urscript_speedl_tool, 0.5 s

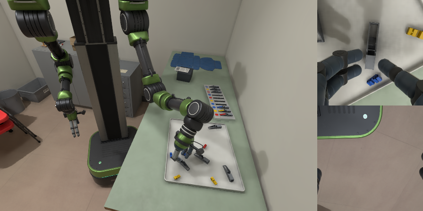R -531 824 777, 7 99 -13, 33 -15 -93, 126, tips 0 -75 146, 12 74 147, -12 74 147. L 122 607 417, 4 100 3, -76 5 -64, 20, tips 0 19 145, 12 -18 146, -12 -18 146. Base. Camera 1476, 2 62 79, 100 -3 0

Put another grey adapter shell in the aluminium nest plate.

speedl(in_tool([0.000, 0.000, 0.000, 0.00, 0.00, 0.00]), a=5) # right
rq_move(0) # right
set_thumb([0.000, 0.000, 0.000]) # right
set_index([0.000, 0.000, 0.000]) # right
set_middle([0.000, 0.000, 0.000]) # right
speedl(in_tool([0.001, 0.001, 0.039, -0.02, 0.00, 0.00]), a=5) # left
rq_move(214) # left
set_thumb([0.000, 0.000, 0.000]) # left
set_index([0.000, 0.000, 0.000]) # left
set_middle([0.000, 0.000, 0.000]) # left
set_base([0.000, 0.000, 0.000])
